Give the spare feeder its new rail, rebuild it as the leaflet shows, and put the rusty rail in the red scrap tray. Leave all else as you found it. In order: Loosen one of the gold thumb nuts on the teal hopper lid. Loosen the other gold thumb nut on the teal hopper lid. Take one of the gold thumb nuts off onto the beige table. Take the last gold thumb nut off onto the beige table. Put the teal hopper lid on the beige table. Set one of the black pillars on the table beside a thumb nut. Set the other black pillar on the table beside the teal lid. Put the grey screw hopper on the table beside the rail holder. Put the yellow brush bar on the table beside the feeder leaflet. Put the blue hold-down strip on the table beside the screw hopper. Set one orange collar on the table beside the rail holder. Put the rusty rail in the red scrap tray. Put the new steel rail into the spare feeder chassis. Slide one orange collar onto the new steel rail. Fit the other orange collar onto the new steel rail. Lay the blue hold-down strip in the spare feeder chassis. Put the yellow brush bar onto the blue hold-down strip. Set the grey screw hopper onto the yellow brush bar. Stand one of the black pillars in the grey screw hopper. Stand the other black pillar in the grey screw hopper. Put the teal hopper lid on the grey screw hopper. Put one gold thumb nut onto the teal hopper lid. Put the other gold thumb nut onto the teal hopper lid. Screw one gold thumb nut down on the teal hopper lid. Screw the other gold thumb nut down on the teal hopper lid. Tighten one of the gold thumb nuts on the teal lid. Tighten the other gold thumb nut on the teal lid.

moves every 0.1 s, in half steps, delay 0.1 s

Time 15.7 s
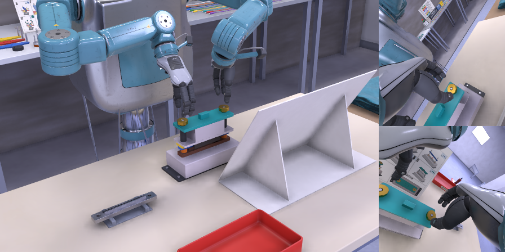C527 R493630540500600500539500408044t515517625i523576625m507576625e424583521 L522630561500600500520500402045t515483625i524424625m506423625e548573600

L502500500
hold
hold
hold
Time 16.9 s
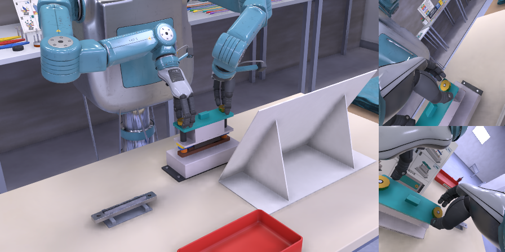C527 R493638540500600500538500407044t515517625i523576625m507576625e424588521 L522638561500600500520500402045t515483625i524424625m506423625e547576599

hold
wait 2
Rt500506500i500496500m500496500 L500502500500502500500t500495500i500505500m500504500
R500502500
Ri500496500m500496500 L500502500t500495500i500505500m500504500
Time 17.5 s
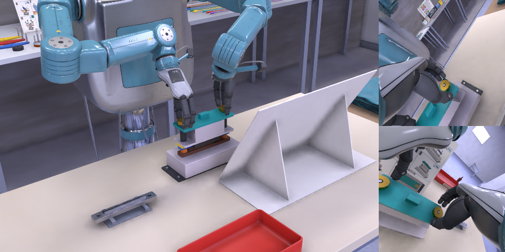C527 R493639540500600500538500408040t515519625i523574625m507575625e424588521 L522639561500600500520500402041t515481625i524426625m506425625e547576599

Rt500505500i500496500m500496500 Lt500495500i500505500m500504500
Rt499500500i500496500m500496500 Lt500496500i500505500m500504500
Ri500496500m500496500 Lt500496500i500505500m500504500
R500500500i500496500m500496500 Lt500495500i500505500m500504500
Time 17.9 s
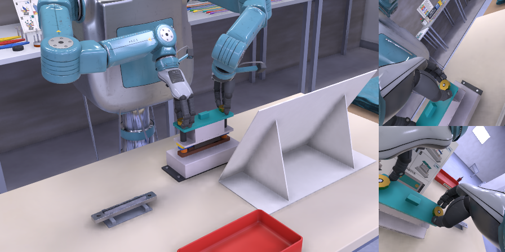C527 R493639541500600500538500408032t515522625i523569625m507570625e424588522 L522639561500600500520500402030t516476625i524432625m506430625e547576599

Ri500496500m500496500 Lt500495500i500505500m500504501
Ri500496500m500496500 Lt499500500i500501500m500504501
Ri500496500m500496500 Lt500498499i500502499m501500500
Ri500496500m500496500 Lt501486496i499507498m500505497
